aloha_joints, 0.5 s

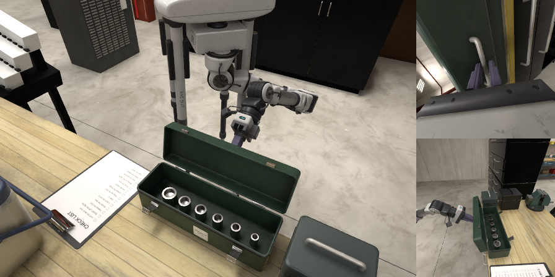R joints -71 74 65 141 104 65 67, 664 -95 142, 60 -59 -54, -38 39 -84, 16. Torso joints 617. Camera 1175 -299 703, -72 19 -67, 25 97 0
[-1.231, 1.283, 1.143, 2.466, 1.815, 1.138, 1.161, 0.15, 0.617]

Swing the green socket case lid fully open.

[-1.283, 1.356, 0.982, 2.465, 1.606, 1.197, 1.179, 0.52, 0.617]
